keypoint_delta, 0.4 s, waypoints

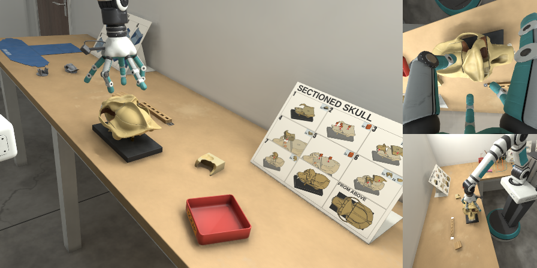R -210 383 1016, 13 99 -11, 46 4 89, 91, tips 0 -54 146, 112 -36 129, 31 44 146, -31 43 146, -109 -35 133. Base. Camera 1461, 5 46 88, 99 -11 0

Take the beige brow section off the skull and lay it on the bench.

R501550498499500495504500503i500500500m500500500r500500500l497499497 B500500500
